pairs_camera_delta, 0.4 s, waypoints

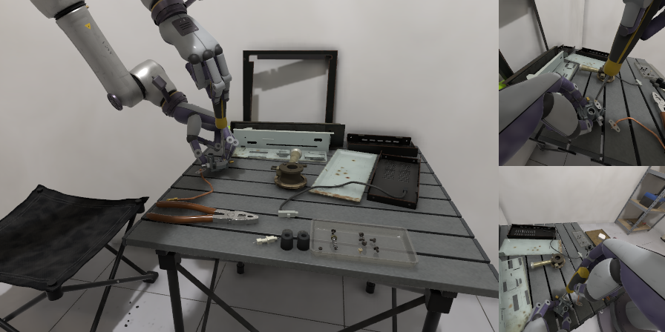R -64 -142 661, 22 78 58, 53 41 -74, 14, tips 13 36 136, 24 69 138, 5 64 137, -11 28 71. L -80 -16 769, 19 95 -23, -95 13 -28, 31, tips 17 -29 136, 24 -74 137, 6 -79 137, -11 -28 70. Camera 320, -1 -91 -40

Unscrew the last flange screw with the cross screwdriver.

R: position x=+4 y=+2 z=+1 rotation rx=-0.7 ry=-26.9 rz=-15.7 grip=-14 thumb thumb_x=+6 thumb_y=+26 thumb_z=-10 index index_x=-1 index_y=-20 index_z=-8 middle middle_x=-1 middle_y=-5 middle_z=-2 ring ring_x=+0 ring_y=+0 ring_z=+0 | L: position x=-1 y=+5 z=+0 rotation rx=+0.1 ry=+0.1 rz=+0.0 grip=-15 thumb thumb_x=-5 thumb_y=-19 thumb_z=-6 index index_x=+1 index_y=+5 index_z=-1 middle middle_x=-1 middle_y=+16 middle_z=-6 ring ring_x=+0 ring_y=+0 ring_z=+0
